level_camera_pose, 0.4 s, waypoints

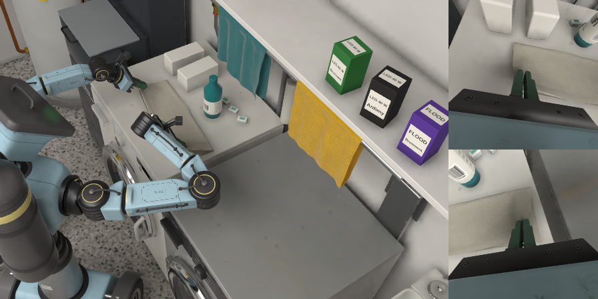R -101 1365 1148, 54 79 28, 47 -1 -88, 4. L -272 1365 1454, 65 68 34, 46 0 -89, 4. Camera 1422, 3 77 64, 100 -3 0
R475841537554579528547499412004 L432841613565568534546500411004

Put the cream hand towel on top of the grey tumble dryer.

R475841537554579528547499412005 L431850614565567534546500411000
